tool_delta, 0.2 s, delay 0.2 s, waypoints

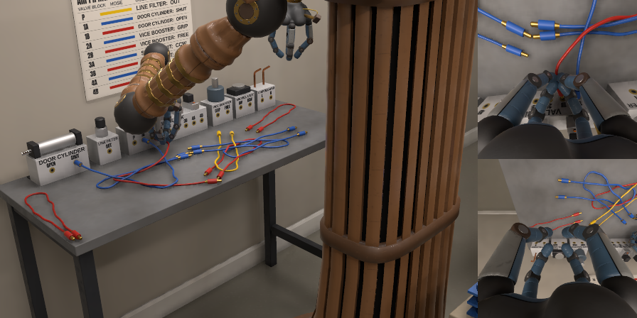R 152 491 2032, -8 99 8, -100 -8 4, 33, tips 0 -26 178, 26 0 179, 0 26 179, -26 0 179. L -281 717 1855, -2 100 4, -19 3 -98, 0, tips 0 11 180, 12 0 180, 2 -7 175, -11 4 171. Base. Camera 766, -2 40 92, 100 4 0

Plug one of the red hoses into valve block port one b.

R500501500500500500501t500500500i500500500m500500500r500500500 L505507500501498499500t500470479i458501467m498530476r520496484 B500500500
